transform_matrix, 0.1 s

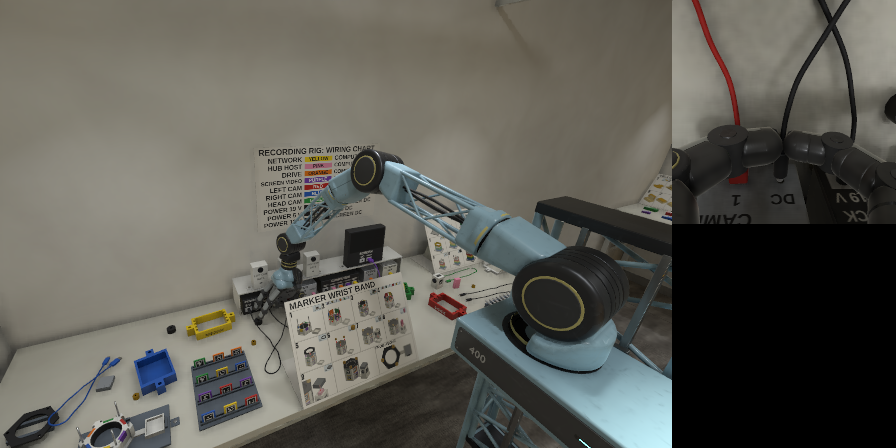R 296 -789 831, 11 0 -99, 99 2 11, 0, tips 0 -14 158, 30 105 171, 0 10 160, -30 105 171. Base. Camera 649 215 1636, -45 -80 -39, -88 47 5
matrix: -0.022 0.994 0.108 0.296 1.000 0.021 0.005 -0.789 0.002 0.108 -0.994 0.831; gripper: 0.000; thumb: 0.000 -0.014 0.158; index: 0.030 0.105 0.171; middle: 0.000 0.010 0.160; ring: -0.030 0.105 0.171
base: 0.000 0.000 0.000

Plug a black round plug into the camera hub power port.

matrix: -0.022 0.994 0.108 0.297 1.000 0.021 0.005 -0.791 0.002 0.108 -0.994 0.831; gripper: 0.001; thumb: 0.000 -0.011 0.156; middle: 0.000 0.005 0.158
